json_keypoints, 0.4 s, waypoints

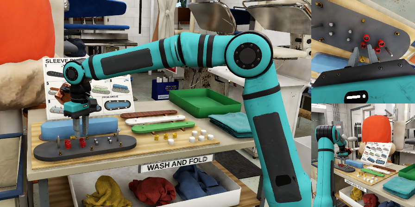R 774 224 69, 0 0 -100, -5 100 0, 26. Base. Camera -37 863 490, 58 -76 -29, -79 -61 4
{"arm": {"points": [773.3, 224.6, 188.8, 775.0, 201.3, 68.8, 772.5, 247.3, 68.7]}, "base": [0.0, 0.0, 0.000]}

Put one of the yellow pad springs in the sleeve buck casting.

{"arm": {"points": [841.2, 207.9, 173.4, 833.8, 186.2, 53.4, 848.5, 229.8, 53.4]}}
